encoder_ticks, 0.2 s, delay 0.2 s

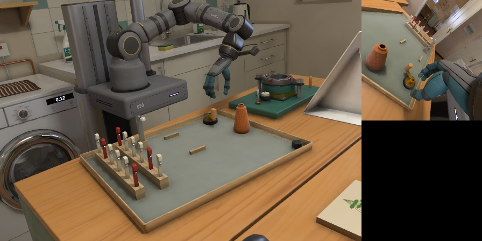R joints -86 69 -81 101 33 80 99, 410 111 957, 1 0 -100, -21 -98 0, 36, tips 13 15 105, 18 63 105, 4 64 105. Torso joints 589. Base. Camera 1102 -629 1264, -72 59 -36, 66 75 -9
1072,2832,1131,3192,2424,2962,3173,36,13,15,105,18,63,105,4,64,105,589,0,0,2048

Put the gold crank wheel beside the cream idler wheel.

1164,2857,1155,3188,2466,3024,3271,36,13,15,105,18,63,105,3,64,105,589,0,0,2048
